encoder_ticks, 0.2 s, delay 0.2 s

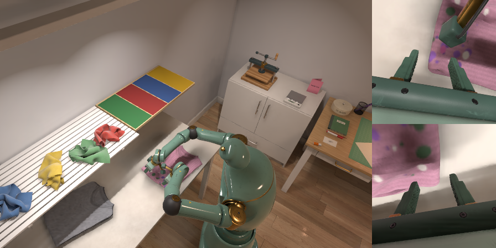R joints 92 19 -83 84 88 -105 -58, 641 -93 848, 40 -11 -91, 40 91 7, 55. L joints 124 16 -112 115 94 -73 102, 495 -3 898, 41 -18 -90, -40 -92 0, 55. Torso joints 216. Base. Camera 305 889 2302, 9 -71 -70, -98 -20 8
3097,2268,1099,3000,3046,855,1385,55,3455,2228,778,3356,3113,1223,3208,55,216,0,0,2048

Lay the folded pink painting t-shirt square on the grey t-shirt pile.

3096,2270,1100,3001,3045,856,1383,55,3455,2227,778,3355,3114,1222,3208,55,216,-1,2,2051
